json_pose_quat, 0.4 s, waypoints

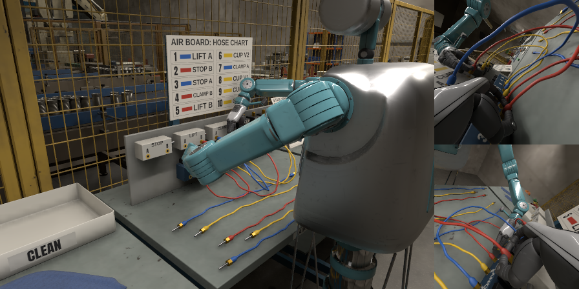R 561 -93 179, 2 0 -100, -11 99 0, 3, tips 19 33 107, 19 58 108, 6 45 62. L 563 -4 52, 29 -40 -87, -3 91 -42, 3, tips 17 -34 107, 18 -58 108, 6 -45 62. Base. Camera -262 826 541, 68 -67 -30, -70 -71 0
{"right": {"position": [0.561, -0.093, 0.179], "rotation": [0.010, -0.053, 0.999, -0.001], "gripper": 0.003, "thumb": [0.019, 0.033, 0.107], "index": [0.019, 0.058, 0.108], "middle": [0.006, 0.045, 0.062]}, "left": {"position": [0.563, -0.004, 0.052], "rotation": [0.141, -0.044, 0.966, -0.212], "gripper": 0.003, "thumb": [0.017, -0.034, 0.107], "index": [0.018, -0.058, 0.108], "middle": [0.006, -0.045, 0.062]}, "base": [0.000, 0.000, 0.000]}

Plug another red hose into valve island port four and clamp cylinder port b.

{"right": {"position": [0.562, -0.093, 0.179], "rotation": [0.009, -0.056, 0.998, -0.001], "gripper": 0.009, "thumb": [0.019, 0.029, 0.107], "index": [0.018, 0.062, 0.107], "middle": [0.006, 0.045, 0.063]}, "left": {"position": [0.564, -0.004, 0.052], "rotation": [0.135, -0.042, 0.968, -0.209], "gripper": 0.009, "thumb": [0.018, -0.029, 0.107], "index": [0.018, -0.063, 0.107], "middle": [0.006, -0.045, 0.063]}}
